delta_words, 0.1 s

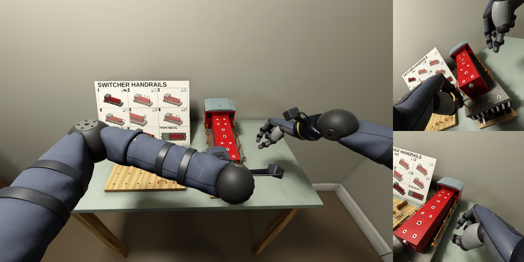R 220 401 405, -42 90 4, -2 -5 100, 4, tips 15 32 125, 16 60 125, 6 43 74, -10 40 66, -21 39 59. L 68 435 319, -1 97 24, 14 24 -96, 0, tips 15 -42 124, 17 -53 125, 6 -44 72, -10 -40 63, -21 -39 57. Base. Camera 1378, 0 65 76, 100 0 0

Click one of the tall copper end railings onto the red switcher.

R right 0t500500499i500500500m500500499r500500500l500500500 L left 1 down 2t501494498i501507497m500500497r500500497l500500498 B500500500
